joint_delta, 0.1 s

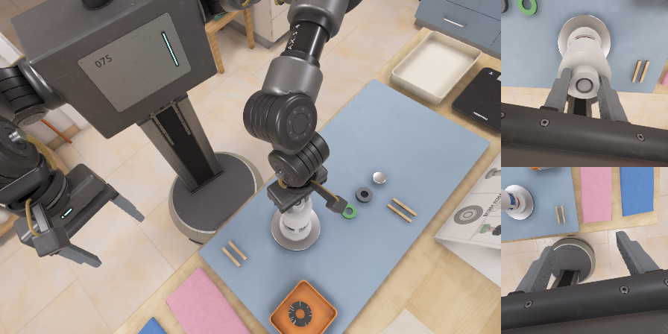R joints 144 30 -114 115 -69 30 -20, 486 -198 402, 25 7 -96, 26 -97 0, 80. L joints 118 9 -122 89 -63 28 -11, 563 108 216, 0 0 -100, 0 -100 0, 35. Torso joints 802. Base. Camera 736 -43 840, -44 17 -88, 57 81 -12

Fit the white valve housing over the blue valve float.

L496500499500501497500494 B500500500
